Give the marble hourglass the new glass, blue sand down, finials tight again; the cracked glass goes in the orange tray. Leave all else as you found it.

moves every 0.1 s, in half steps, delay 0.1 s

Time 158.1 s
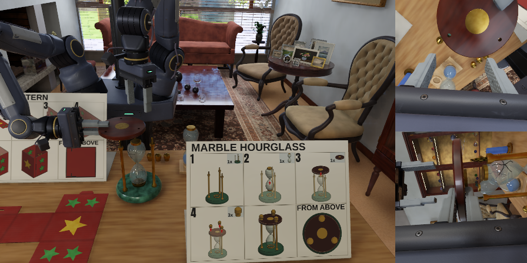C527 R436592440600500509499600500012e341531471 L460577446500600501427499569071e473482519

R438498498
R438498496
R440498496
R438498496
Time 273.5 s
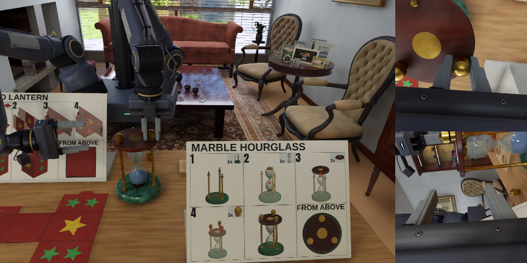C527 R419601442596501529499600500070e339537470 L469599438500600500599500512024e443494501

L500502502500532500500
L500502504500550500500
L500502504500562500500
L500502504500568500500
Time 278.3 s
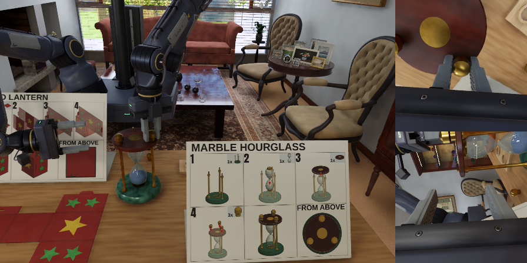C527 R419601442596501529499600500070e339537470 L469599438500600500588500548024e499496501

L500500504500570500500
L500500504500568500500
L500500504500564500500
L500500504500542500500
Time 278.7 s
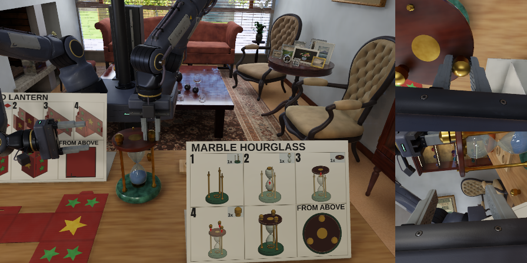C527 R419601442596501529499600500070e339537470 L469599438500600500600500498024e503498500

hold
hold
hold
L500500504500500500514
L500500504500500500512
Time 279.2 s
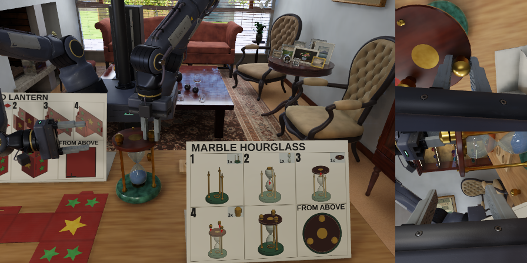C527 R419601442596501529499600500070e339537470 L469599438500600500598500480024e504499500

hold
hold
hold
hold
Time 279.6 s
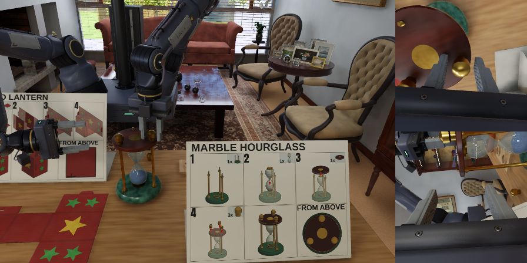C527 R419601442596501529499600500070e339537470 L469599438500600500598500480036e504499500

L500500502498492500500
L500500504498476500500
L500500504500450500500
L500500504500420500500
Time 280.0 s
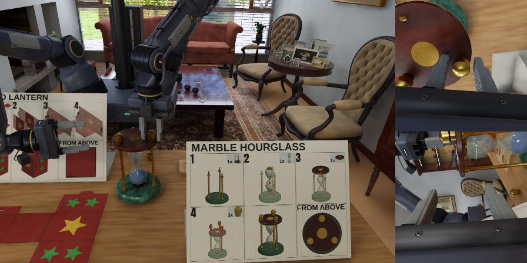C527 R419601442596501529499600500070e339537470 L469599438500600500600500492036e503498500

L500500502500400500500
L500500502500392500500
L500500502500390500500
L500500502500392500500
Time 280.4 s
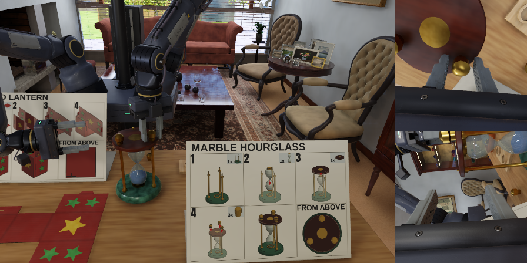C527 R419601442596501529499600500070e339537470 L469599438500600500578500562036e499496501

L500502502500394500500e465504475
L500502502500390500500
L500500504500390498500
L500500504500394498500
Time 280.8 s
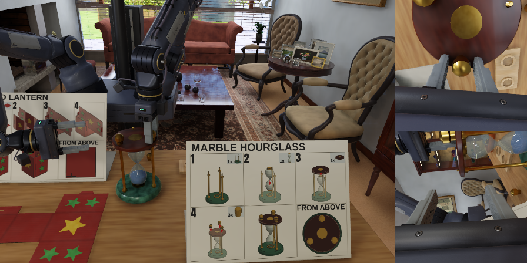C527 R419601442596501529499600500070e339537470 L469599438500600501510499600036e493493501

L500502504500392500500
L500502502500392500500
L500500502500394500500
L498500504500392500500
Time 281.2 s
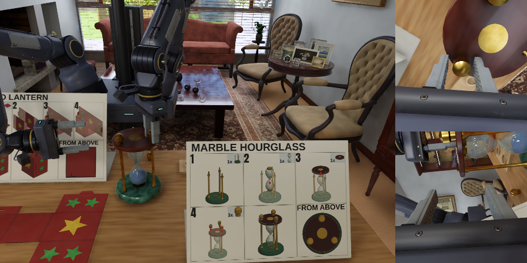C527 R419601442596501529499600500070e339537470 L469599438500600501435499576036e487492502

L498500504500390500500
L500502504500394500500
L502500504500394500500
L502500504500392500500
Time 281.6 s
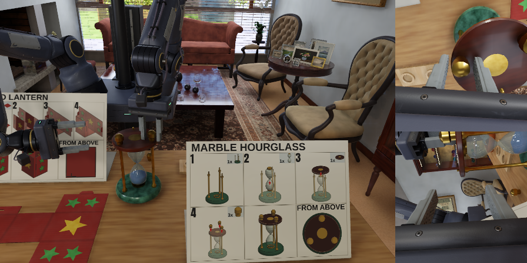C527 R419601442596501529499600500070e339537470 L469599438499600500400499505036e481490502

L500500504500392500500
L500500504500390498500
L500500504500392498500
L500500502500394500500
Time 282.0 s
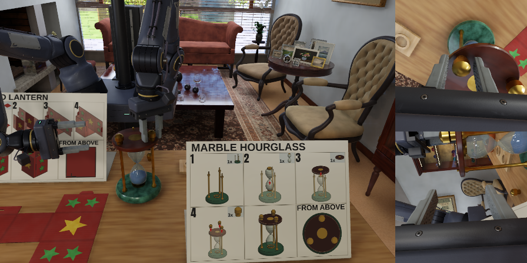C527 R419601442596501529499600500070e339537470 L469599439500600500428500431036e474489502

L502500502500394500500
L500500504500392500500
L500500504498394500500
L500500504498392498500
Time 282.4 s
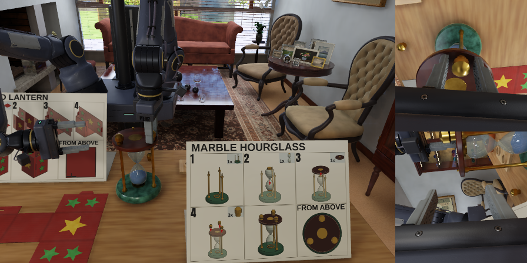C527 R419601442596501529499600500070e339537470 L469599439499600500500500400036e466489502

L502500504500392498500
L500502502500390500500e439530468
L500502502500392500500
L500500504500394500500
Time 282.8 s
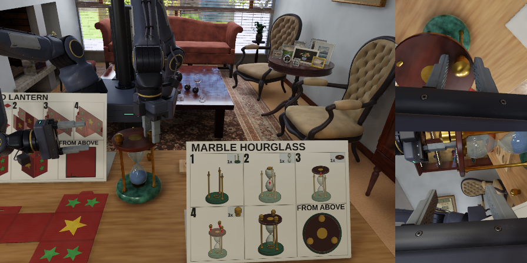C527 R419601442596501529499600500070e339537470 L469599438500600500572500430036e456490502

L502498504500392500500
L502500504500394500500
L500500502500414498500
L500500502500458498500
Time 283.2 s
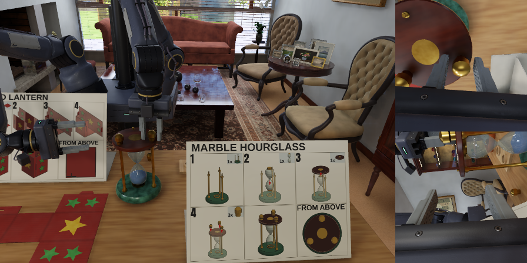C527 R419601442596501529499600500070e339537470 L469599438500600500600500493036e445493501

L502500504498490500500
hold
hold
hold
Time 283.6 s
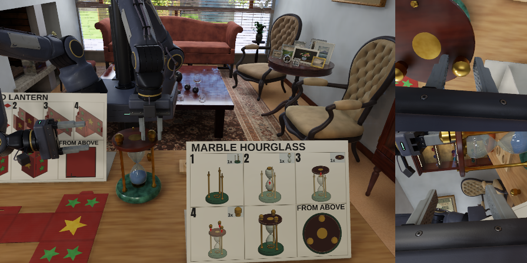C527 R419601442596501529499600500070e339537470 L469599438500600500599500512036e443494501

L502500502500500500464
hold
hold
hold
hold
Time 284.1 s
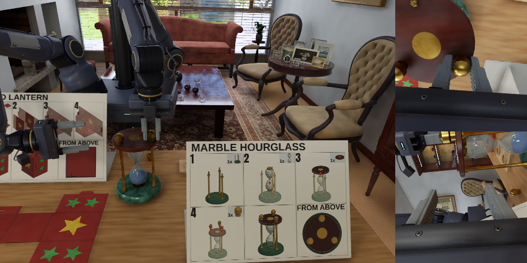C527 R419601442596501529499600500070e339537470 L469599438500600500599500512025e443494501

hold
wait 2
L502502504500514498500
L502502504500532500500
L502502504500548500500
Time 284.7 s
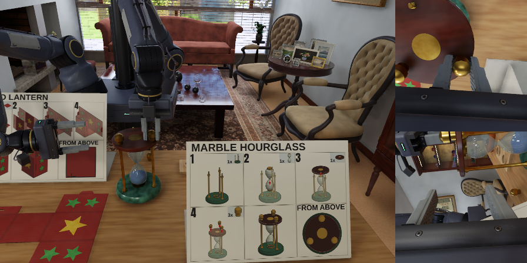C527 R419601442596501529499600500070e339537470 L469599438500600500600500504024e443494501

L502502504500562500500
L502502502500568500500
L502502502500568500500
L502502502500568500500
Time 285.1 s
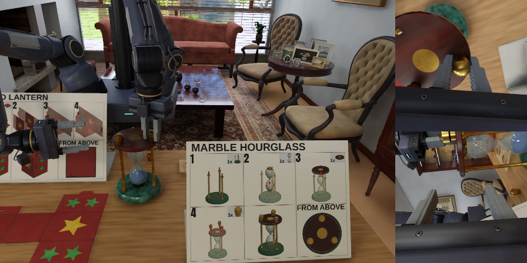C527 R419601442596501529499600500070e339537470 L469599438500600500592500460023e449492502

L502502502500568500500
L502502502500568500500
L502502502500568500500
L502502502500568500500
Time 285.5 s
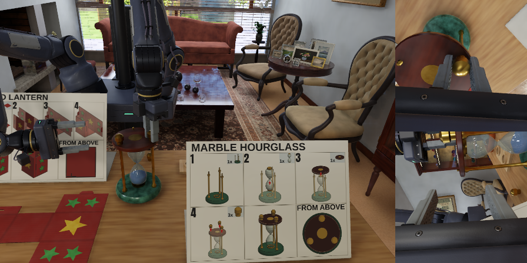C527 R419601442596501529499600500070e339537470 L469599438500600500560500420023e455490502

L502502502500568500500
L502502502500568500500
L502502502500568500500
L502502502500566500500
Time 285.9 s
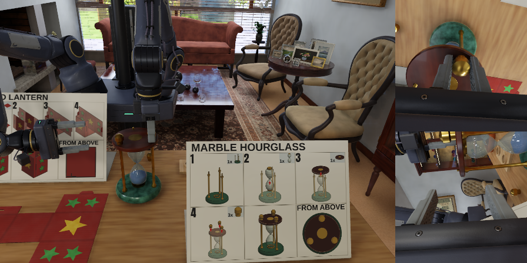C527 R419601442596501529499600500070e339537470 L469599439500600500514500401023e462489502

L504502502500568500500
L504502502500568500500
L504502502500570500500
L502502502500570500500
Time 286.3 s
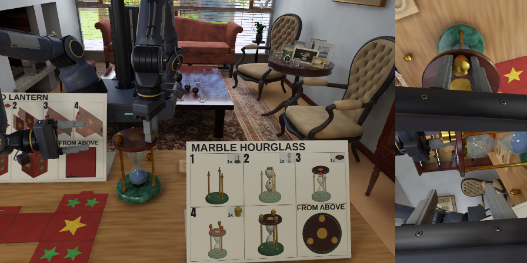C527 R419601442596501529499600500070e339537470 L469599439500600500470500405023e467489502

L502502502500568500500
L502502502500568500500
L502502502500568500500
L502502502500568500500
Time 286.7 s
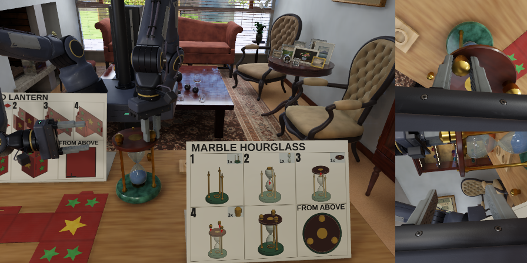C527 R419601442596501529499600500070e339537470 L469599439500600500423500436023e473489502

L502502502500568500500
L502502502500568500500
L502502502500568500500
L502502502500568500500
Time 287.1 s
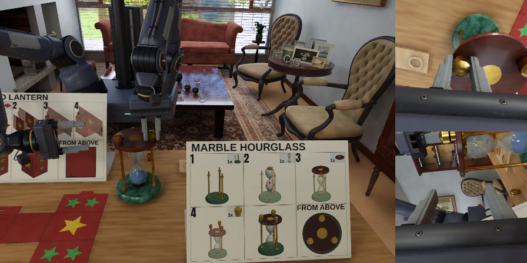C527 R419601442596501529499600500070e339537470 L469599438500600500402500482023e478489502

L502502502500570500500
L502502502500570500500
L502502502500568500500
L502502502500566500500
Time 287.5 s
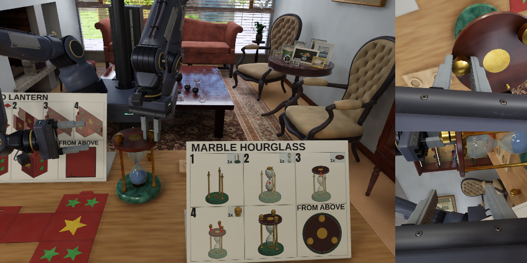C527 R419601442596501529499600500070e339537470 L469599438500600500406500534023e483490502

L502502502500568500500
L502502502500568500500
L502502502500566500500
L502502502500568500500
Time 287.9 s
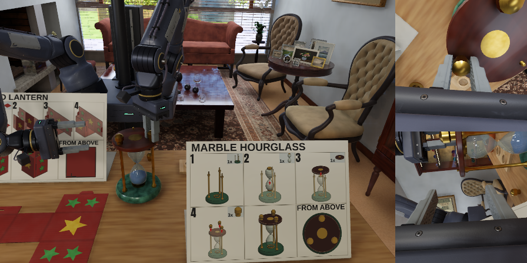C527 R419601442596501529499600500070e339537470 L469599438500600500434500575023e487491502

L500502502500568500500
L500502502500568500500
L500502502500566500500
L500502502500568500500
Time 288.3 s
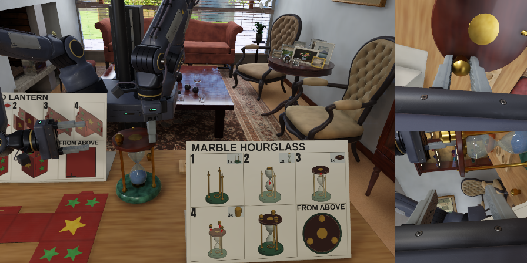C527 R419601442596501529499600500070e339537470 L469599438500600500473500596023e490492502

L500502502500568500500
L500502502500568500500
L500502502500570500500
L502502502500568500500
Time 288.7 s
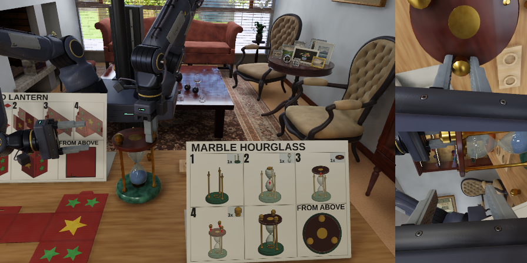C527 R419601442596501529499600500070e339537470 L469599438500600500530500595023e494494501

L502502502500564500500
L502502502500552500500
L502502502500538500500
L502502502500532500500
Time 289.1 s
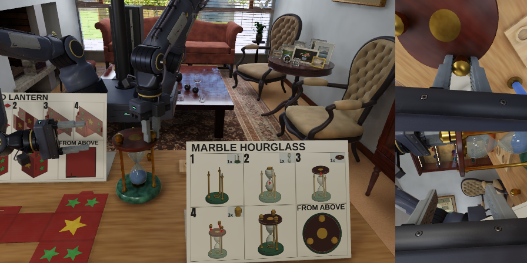C527 R419601442596501529499600500070e339537470 L469599438500600500567500574023e497495501

L502502502500530500500
L502502502500530500500
L502502502500532500500
L502500502500532500500
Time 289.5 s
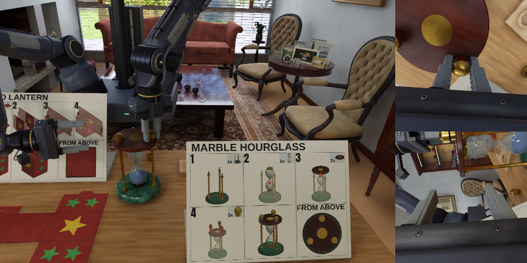C527 R419601442596501529499600500070e339537470 L469599438500600500582500557023e499496501

L502500502500530500500
L502500502500530500500
L502500502500532500500
L502500504498532500500
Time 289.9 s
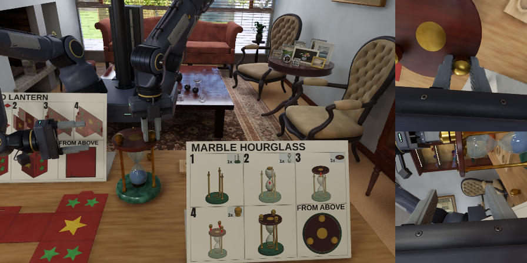C527 R419601442596501529499600500070e339537470 L469599438500600501593500537024e500497500

L500500504498530500500
L500502506500520500500
hold
L502502504
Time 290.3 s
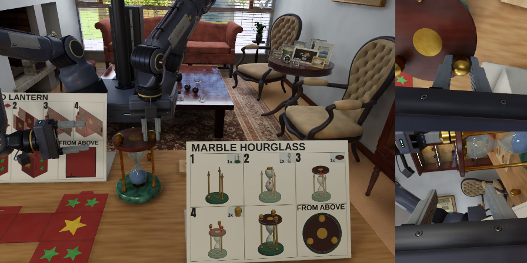C527 R419601442596501529499600500070e339537470 L469599438500600500598500520024e501497500

hold
L502502504500500500515
L502502504500500500514
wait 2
L498496504
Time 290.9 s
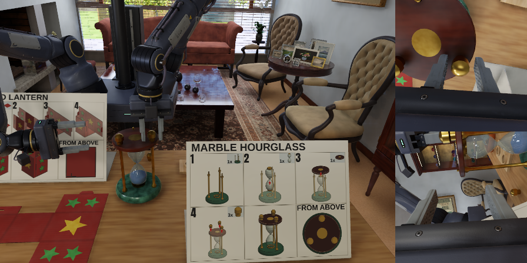C527 R419601442596501529499600500070e339537470 L469600438500600500598500520038e501498500

L498480502
L498462502
L500454504
L500456506
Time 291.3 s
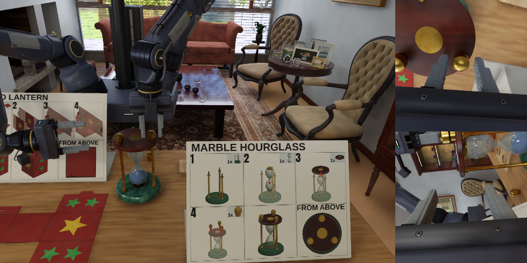C527 R419601442596501529499600500070e339537470 L469595438500600500598500520038e501496502

L500472504
hold
hold
hold
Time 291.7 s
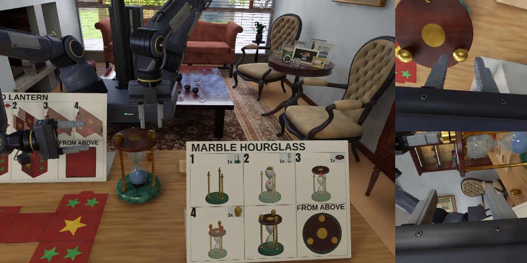C527 R419601442596501529499600500070e339537470 L469589438500600500598500520038e501494505

hold
hold
L498502504
hold
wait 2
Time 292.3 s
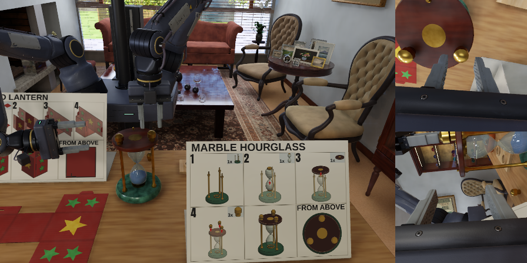C527 R419601442596501529499600500070e339537470 L469589438500600500598500520038e501494505

L499498518500470500500
L497494532500438500500
L493490538500426500500
L493490538500426500500
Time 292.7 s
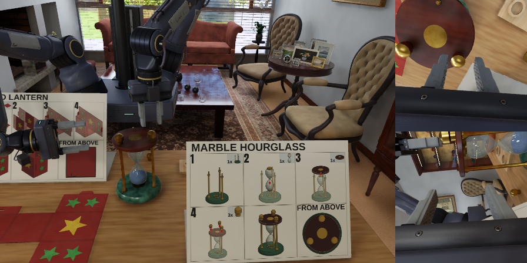C527 R419601442596501529499600500070e339537470 L468588442500600500588500548038e500492508

L493490540500426500500
L495490540500424500500
L497492540500426500500
L497494540500424500500
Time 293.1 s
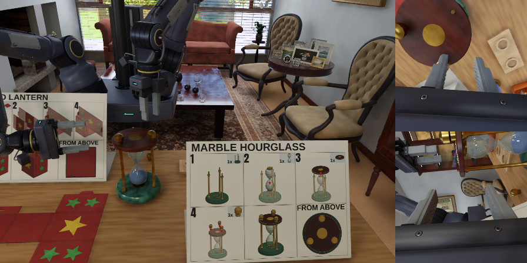C527 R419601442596501529499600500070e339537470 L467586450500600500549500587038e498488515

L495496540500426500500
L493496538500426500500
L493500538502426500500
L493504540502424500500
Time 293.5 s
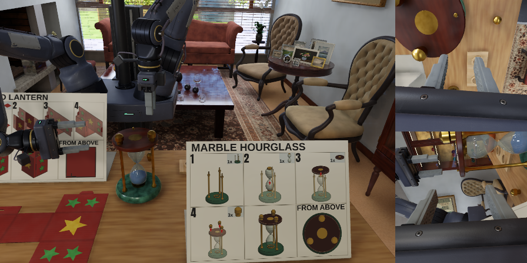C527 R419601442596501529499600500070e339537470 L466585458500600500496500600038e496485522

L495510540500424500500
L495510538500424500500
L495512540500424500500
L495512538500426500500
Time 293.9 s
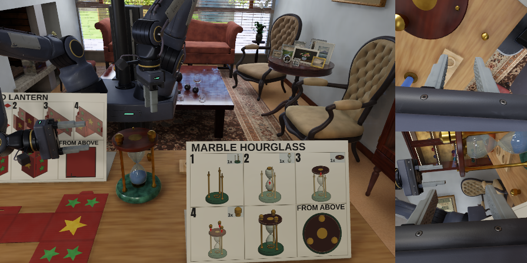C527 R419601442596501529499600500070e339537470 L465587466500600500443500582038e495483527

L495512540500424500500
L495510540500424500500
L497510540500426500500
L497512538500424500500
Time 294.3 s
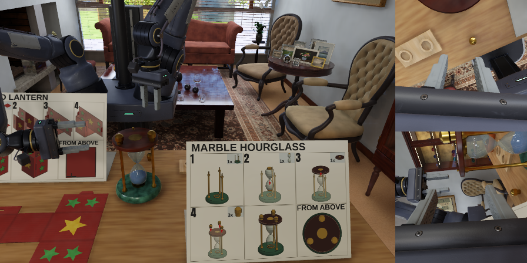C527 R419601442596501529499600500070e339537470 L464589474500600500408500538038e495482531

L495518536500424500500
L495524536502424500500
L495532528500424502500
L497542518500426500500
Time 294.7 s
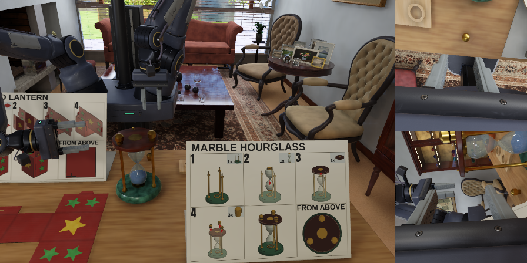C527 R419601442596501529499600500070e339537470 L463594481500600500402500483038e494482533

L498550514500426500500
L498556510500424500500
L498556510500424500500
L498556510500422500500
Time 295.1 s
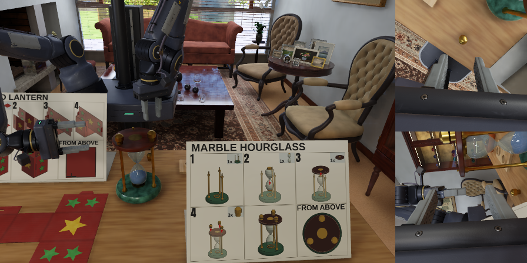C527 R419601442596501529499600500070e339537470 L462603483500600500421500439038e490482526

L498556510498424500500
L498556510498426500500
L496558510500424500500
L494560508500428500500
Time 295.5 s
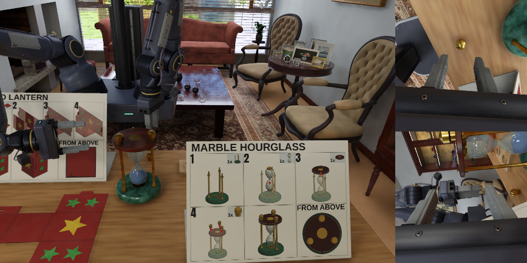C527 R419601442596501529499600500070e339537470 L462616484500600500473500404038e480484513

L492562506498456500500
L492564506498486500500
L492570508
L490568506
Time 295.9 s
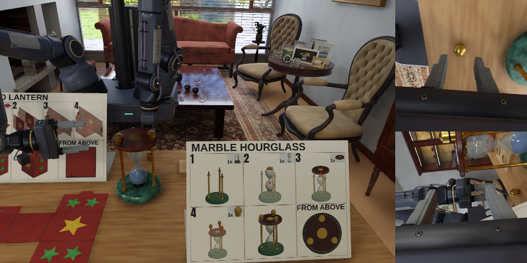C527 R419601442596501529499600500070e339537470 L460628485500600500500500400038e465492498

L490566506
L492560504
L496548504
L498538502
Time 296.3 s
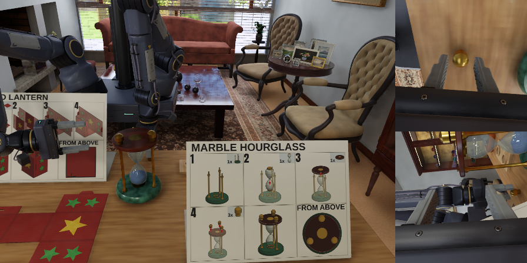C527 R419601442596501529499600500070e339537470 L458643485500600500500500400038e454505484

L498528504
L498522504
L500514504
L500506502
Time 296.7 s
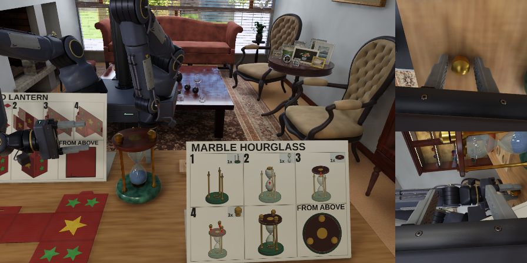C527 R419601442596501529499600500070e339537470 L458648485500600499500499400038e451512479

hold
hold
L500502506
L500502506500500500462
L500502506
